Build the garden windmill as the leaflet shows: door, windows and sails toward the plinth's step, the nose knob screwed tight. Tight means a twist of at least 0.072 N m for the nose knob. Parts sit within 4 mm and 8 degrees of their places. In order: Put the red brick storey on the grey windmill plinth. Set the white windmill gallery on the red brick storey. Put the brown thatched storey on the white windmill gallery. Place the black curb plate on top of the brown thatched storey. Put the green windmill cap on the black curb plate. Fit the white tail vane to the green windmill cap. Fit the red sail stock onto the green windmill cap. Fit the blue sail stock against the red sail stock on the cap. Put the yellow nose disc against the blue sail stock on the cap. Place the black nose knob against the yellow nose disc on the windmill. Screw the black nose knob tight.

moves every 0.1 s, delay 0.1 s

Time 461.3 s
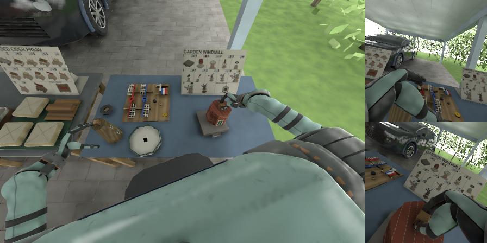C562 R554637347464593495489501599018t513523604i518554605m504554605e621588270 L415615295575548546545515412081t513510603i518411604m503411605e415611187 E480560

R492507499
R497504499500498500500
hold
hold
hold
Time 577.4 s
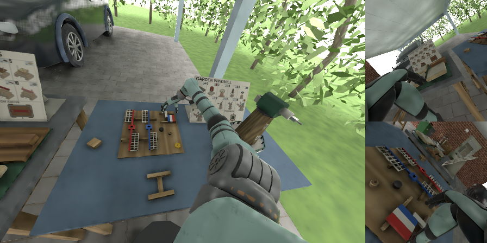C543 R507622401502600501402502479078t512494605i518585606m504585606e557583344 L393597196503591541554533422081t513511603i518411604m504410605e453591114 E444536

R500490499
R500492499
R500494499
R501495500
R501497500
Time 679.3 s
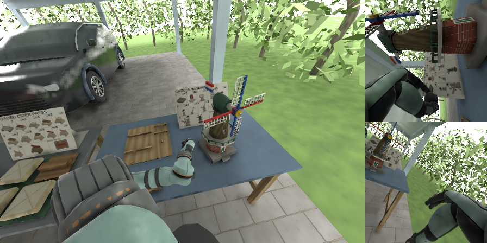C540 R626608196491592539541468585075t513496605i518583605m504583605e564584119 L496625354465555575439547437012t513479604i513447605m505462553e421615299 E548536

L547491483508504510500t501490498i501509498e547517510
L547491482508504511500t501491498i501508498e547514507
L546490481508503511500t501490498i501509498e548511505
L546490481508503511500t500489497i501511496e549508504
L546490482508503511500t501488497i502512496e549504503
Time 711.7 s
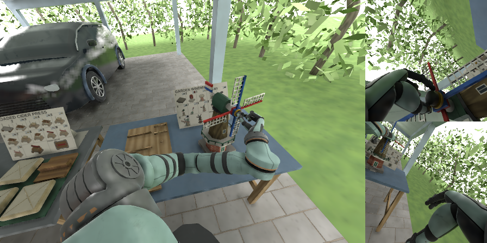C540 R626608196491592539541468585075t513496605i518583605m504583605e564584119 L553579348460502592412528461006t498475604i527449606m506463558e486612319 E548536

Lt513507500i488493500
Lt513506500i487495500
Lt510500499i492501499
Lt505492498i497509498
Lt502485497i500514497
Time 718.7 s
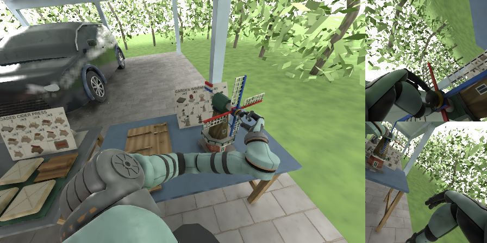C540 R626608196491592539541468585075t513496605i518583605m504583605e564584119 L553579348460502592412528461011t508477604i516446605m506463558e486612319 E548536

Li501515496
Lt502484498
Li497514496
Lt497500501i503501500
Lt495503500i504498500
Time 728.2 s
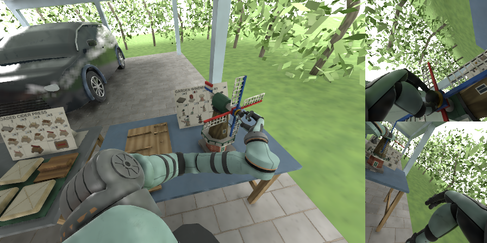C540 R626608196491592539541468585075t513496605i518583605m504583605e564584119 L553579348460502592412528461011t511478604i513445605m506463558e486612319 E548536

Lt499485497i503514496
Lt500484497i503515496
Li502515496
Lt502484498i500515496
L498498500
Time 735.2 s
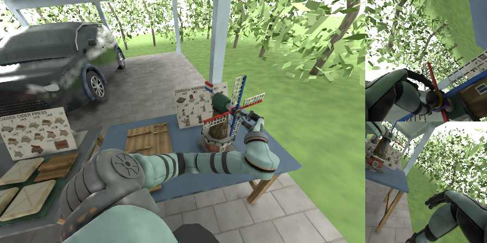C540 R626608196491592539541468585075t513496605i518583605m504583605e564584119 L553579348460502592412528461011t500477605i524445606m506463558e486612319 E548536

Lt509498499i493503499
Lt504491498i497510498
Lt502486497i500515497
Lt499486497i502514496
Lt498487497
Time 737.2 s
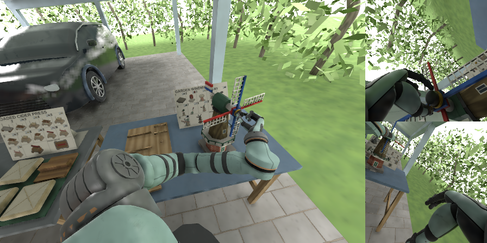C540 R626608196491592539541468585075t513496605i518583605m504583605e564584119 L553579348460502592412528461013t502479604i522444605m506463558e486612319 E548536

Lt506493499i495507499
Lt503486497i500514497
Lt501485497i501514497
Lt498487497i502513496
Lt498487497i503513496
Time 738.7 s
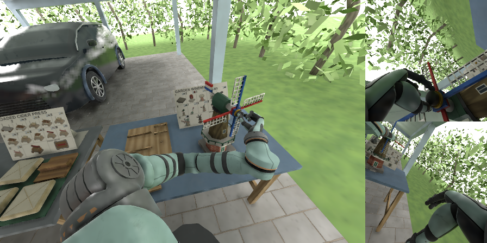C540 R626608196491592539541468585075t513496605i518583605m504583605e564584119 L553579348460502592412528461003t500472604i525450606m506463558e486612319 E548536

Lt503507500i498494500
Lt510508500i491493500
Lt514507500i487494500
Lt512503500i488497500
Lt507496499i493504499
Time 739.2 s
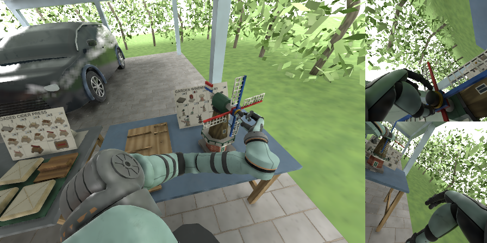C540 R626608196491592539541468585075t513496605i518583605m504583605e564584119 L553579348460502592412528461016t506481604i520442605m506463558e486612319 E548536

Lt504488498i498511498
Lt502485497i501515497
Lt499487497i502514497
Lt498487497
L499499501i503513496
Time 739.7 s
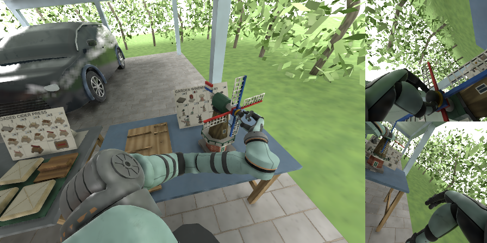C540 R626608196491592539541468585075t513496605i518583605m504583605e564584119 L553579348460502592412528461011t512478604i513445605m506463558e486612319 E548536

Lt498486497i504513496
Lt499485497i504514496
Lt499484497i503514496
Li502514496
Lt502484498i501515496
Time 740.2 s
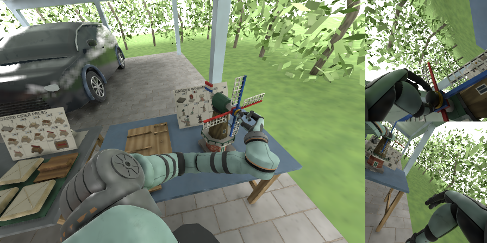C540 R626608196491592539541468585075t513496605i518583605m504583605e564584119 L553579349460502592412528461009t505476604i519447605m506463558e486612319 E548536

hold
Lt497499501i503502500
Lt496502500i504499499
Lt497504500i504497500
Lt501505500i500495500
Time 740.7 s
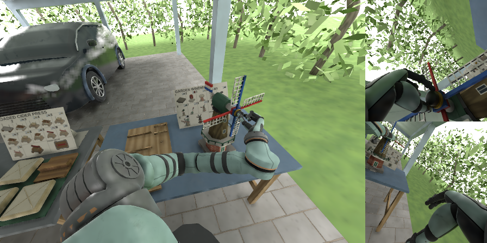C540 R626608196491592539541468585075t513496605i518583605m504583605e564584119 L553579349460502592412528461004t499473604i525450606m506463558e486612319 E548536

Lt507507500i493493500
Lt512507500i487493500
Lt514506500i487495500
Lt509500499i491501499
Lt505492498i496509498
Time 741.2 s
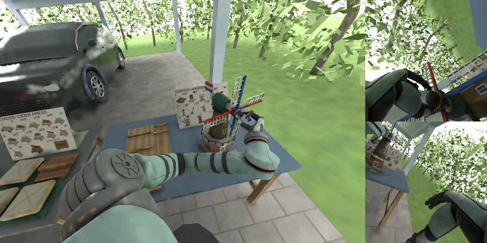C540 R626608196491592539541468585075t513496605i518583605m504583605e564584119 L553579349460502592412528461017t508481604i517441605m506463558e486612319 E548536

Lt502486497i500515497
Lt499486497i502514497
hold
Lt498487497i503513496
Lt498486497i504513496
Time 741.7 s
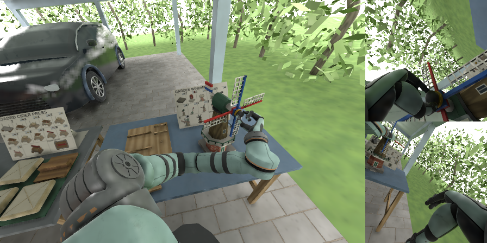C540 R626608196491592539541468585075t513496605i518583605m504583605e564584119 L553579349460502592412528461011t511478604i513446605m506463558e486612319 E548536

Lt498485497i504514496
Lt498485497i503514496
Lt499484498i502515496
Lt501484498i501515496
Lt502484498
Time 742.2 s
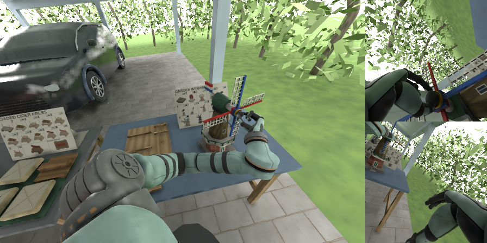C540 R626608196491592539541468585075t513496605i518583605m504583605e564584119 L553579349460502592412528461008t504476604i520447605m506463558e486612319 E548536

Lt497497500i503503500
Lt496500500i503500500
Lt496502500i504499500
Lt499503500i502497500
Lt504506500i496494500
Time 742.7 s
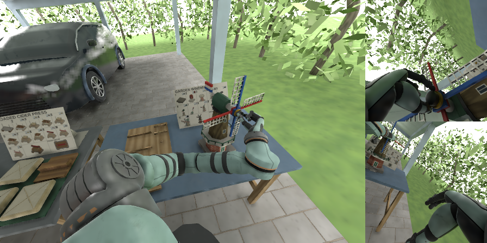C540 R626608196491592539541468585075t513496605i518583605m504583605e564584119 L553579349460502592412528461006t498474604i526449606m506463558e486612319 E548536

Lt511508500i490493500
Lt514507500i487494500
Lt511503499i489498499
Lt506495499i494506499
Lt503487497i499513497
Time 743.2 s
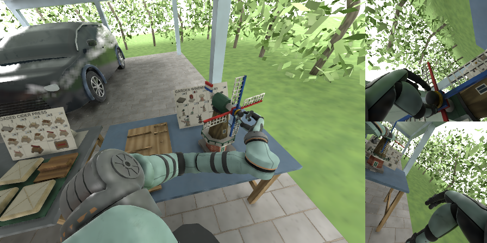C540 R626608196491592539541468585075t513496605i518583605m504583605e564584119 L553579349460502592412528461017t509481605i517441606m506463558e486612319 E548536

Lt502485497i501515497
Lt498487497i502513496
Lt498487497i503513496
Lt498486497
Lt498485497i504513496
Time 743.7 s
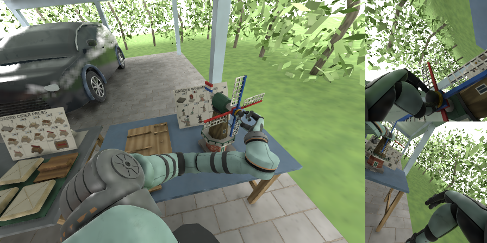C540 R626608196491592539541468585075t513496605i518583605m504583605e564584119 L553579349460502592412528461012t511478604i513446605m506463558e486612319 E548536

Li504514496
Lt499484497
Lt500484498i502515496
Lt501484498
Li498515496
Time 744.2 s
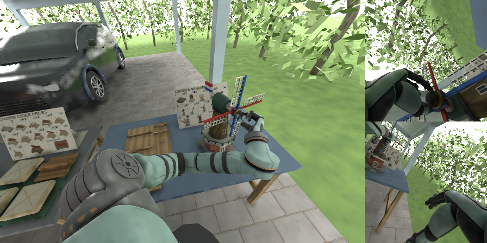C540 R626608196491592539541468585075t513496605i518583605m504583605e564584119 L553579349460502592412529461008t505476604i521447606m506463558e486612319 E548536

Lt496499500i502501500
Lt495502500i504499500
Lt496503499i503498499
Lt501505499i499495499
Lt508507500i492493500
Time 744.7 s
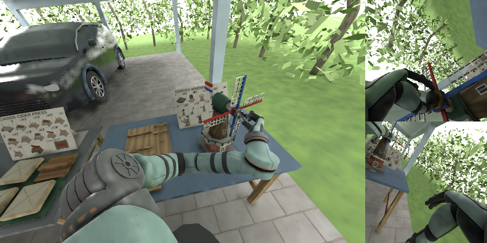C540 R626608196491592539541468585075t513496605i518583605m504583605e564584119 L553579349460502592412529461006t498474604i527449606m506463558e486612319 E548536

Lt513508500i487493500
Lt513504500i488497500
Lt509498499i493503499
Lt504490498i497510498
Lt502485497i501514497
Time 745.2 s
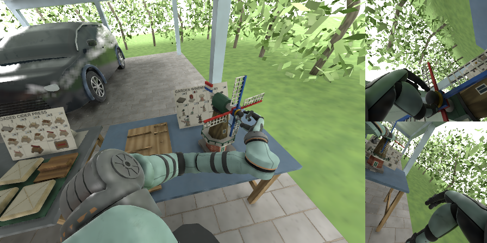C540 R626608196491592539541468585075t513496605i518583605m504583605e564584119 L553579349460502592412528461016t512481604i514442605m506463558e486612319 E548536

Lt499486497i502514497
L498499500t498487498
hold
Lt498487497i503514496
L498499501500499500500t498486497
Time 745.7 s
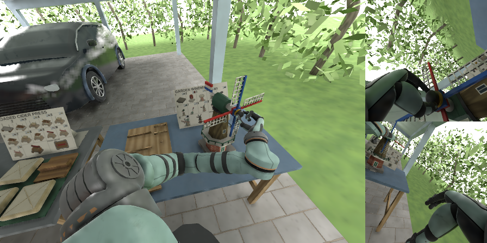C540 R626608196491592539541468585075t513496605i518583605m504583605e564584119 L553579349460502592412529461011t511478604i513445605m506463558e486612319 E548536

Li504514496
Lt498485497
Li502515496
Lt499485497i500515495
Lt496499500i502502500
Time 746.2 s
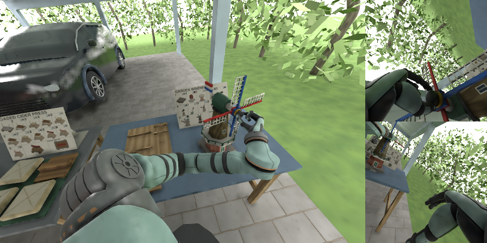C540 R626608196491592539541468585075t513496605i518583605m504583605e564584119 L553579349459502591413529460010t508476605i519446606m506463558e486612319 E548536

Lt495502499i502499499
Lt495503499i502497499
Lt499504499i500497499
Lt504504500i496496500
Lt509504500i492496500
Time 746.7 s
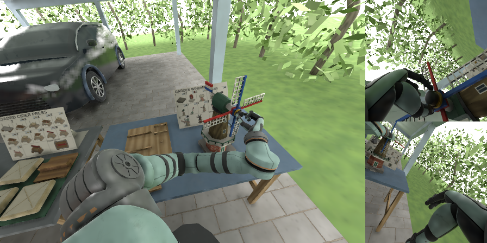C540 R626608196491592539541468585075t513496605i518583605m504583605e564584119 L553579349459502591413528460012t501479604i523445605m506463558e486612319 E548536

Lt510503500i491497500
Lt507499500i493501500
Lt504493499i497508499
Lt502486498i500514498
Lt502485497i502514497
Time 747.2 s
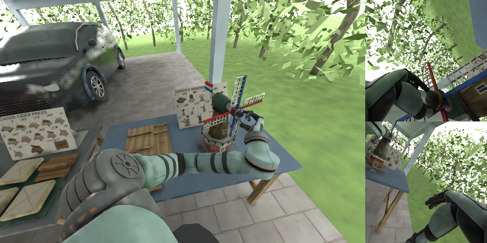C540 R626608196491592539541468585075t513496605i518583605m504583605e564584119 L553579349459502591413528460015t512480604i513443605m506463558e486612319 E548536

Lt498487497i502513496
hold
Li502513496
Lt499487497i503513496
hold
hold
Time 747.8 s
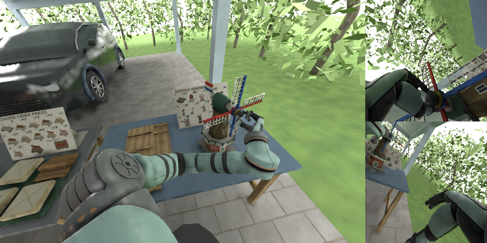C540 R626608196491592539541468585075t513496605i518583605m504583605e564584119 L553579349459502591413528460011t511478604i513446605m506463558e486612319 E548536

Lt498486497i502513496
Li502513496
hold
Lt500492498i501508498
Lt499500499i502500499
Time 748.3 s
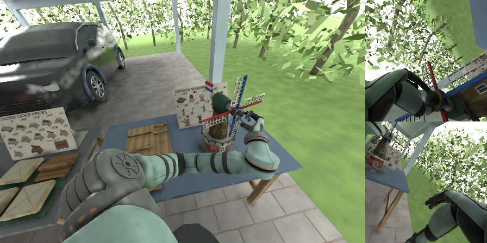C540 R626608196491592539541468585075t513496605i518583605m504583605e564584119 L553579349459502591413529460011t510478605i515445605m506463558e486612319 E548536

Lt497505500i502496500
Lt498504500
Lt500503500i499497500
Lt503502500i497498500
Lt504501500i495499500
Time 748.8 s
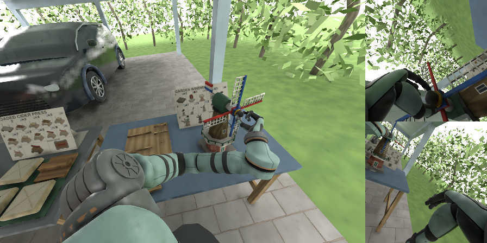C540 R626608196491592539541468585075t513496605i518583605m504583605e564584119 L553579349459502591413528460017t509482604i517442605m506463558e486612319 E548536

Lt499500500i501500500
Lt501499500i499499500m500500503
Lt501499500i499499500m499500504
hold
Lt502495500i499504500
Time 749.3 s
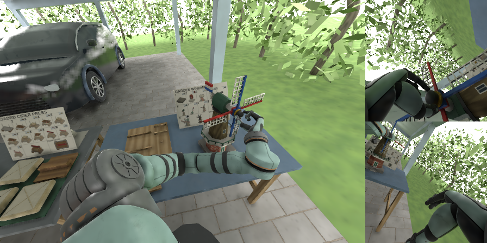C540 R626608196491592539541468585075t513496605i518583605m504583605e564584119 L553579349459502591413528460018t511482604i514440605m506463560e486612319 E548536

hold
Lt501495500i500505500
Lt500501500i499505500
Lt500497499i500503499
Lt501493498i501507498m500500499
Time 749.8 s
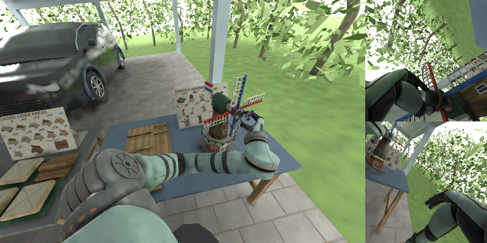C540 R626608196491592539541468585075t513496605i518583605m504583605e564584119 L553579349459502591413528460013t512479605i513444606m505463562e486612319 E548536

Lt501487497i501510497m500500497
Li501510497
Lt501488497m500500497
Li502510497m500500497
hold
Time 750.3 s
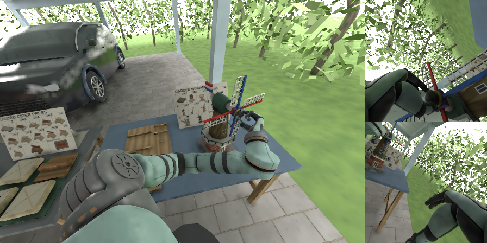C540 R626608196491592539541468585075t513496605i518583605m504583605e564584119 L553579349459502591413528460011t512478604i513445605m505463559e486612319 E548536

Lm500500497
hold
hold
Lm500500498
hold
hold
Lm500499498
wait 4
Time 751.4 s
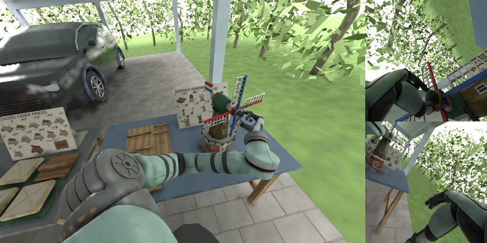C540 R626608196491592539541468585075t513496605i518583605m504583605e564584119 L553579349459502591413528460012t512477604i513445605m505462552e486612319 E548536

hold
Lt501494498i501506498m500500501
Lt500504500i500496500m500500502
Lt500505500i500495500
Lm500500502
Lt501502500i499498500m500500502
hold
Lt502499500i499501500m500500502
Lt501494499i500506499
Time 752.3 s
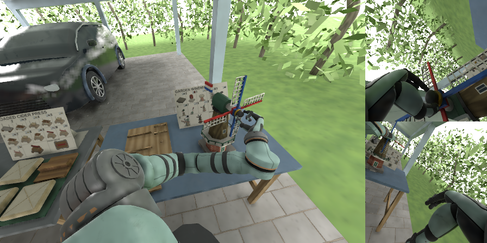C540 R626608196491592539541468585075t513496605i518583605m504583605e564584119 L553579349459502591413528460018t513482604i513440605m505462556e486612319 E548536

Lt501488498i501513498
Lt500484497i502516497
Lt497486497i502514497m500500501
Li503514496
Lt497486497
Lt497486497i504514496
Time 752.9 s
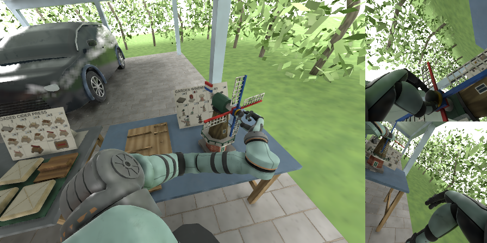C540 R626608196491592539541468585075t513496605i518583605m504583605e564584119 L553579349459502591413528460011t512477604i513444605m505462557e486612319 E548536

Lt496485497i504515496
Lt496484497i504515496
Lt497483497i503516496
Li501517495
Lt499483497
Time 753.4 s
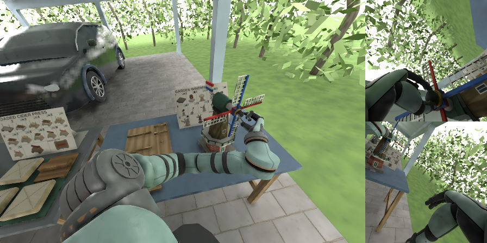C540 R626608196491592539541468585075t513496605i518583605m504583605e564584119 L553579349459502591413529460009t508476605i520445606m505462557e486612319 E548536

Lt500488498i498512496
Lt496493499i501506498
Lt493500499i504499500
Lt493502499i504497500m500500501
Lt498506499i500493500
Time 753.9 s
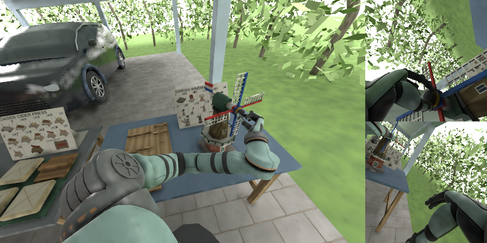C540 R626608196491592539541468585075t513496605i518583605m504583605e564584119 L553579349459502591413529460004t503472605i525450605m505462557e486612319 E548536

Lt506508500i493492500
Lt513508500i488493500
Lt501500500i499500500
Lt501500500i499500500m500500501
Lt506502500i494498500m500501504
